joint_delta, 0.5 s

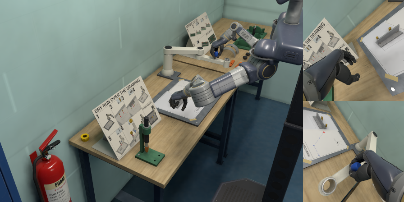R joints 62 46 -36 66 57 -84 -56, 516 -453 191, 0 0 -100, 87 50 0, 6, tips 15 36 123, 24 59 125, 6 56 125, -10 40 64, -21 39 58. L joints 49 73 -118 101 26 -54 81, 493 169 131, 0 0 -100, -100 1 0, 38, tips 15 -21 124, 24 -73 125, 6 -73 125, -10 -40 66, -21 -39 59. Torso joints 766. Base. Camera -137 1501 1161, 43 -71 -56, -85 -52 0

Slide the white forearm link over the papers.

R501443490600433516623494t502516494i498490496m499492497r500500495l501500496 L501500499500500502500499t500499500i500500500m500500500r500500499l500500500 B500500500
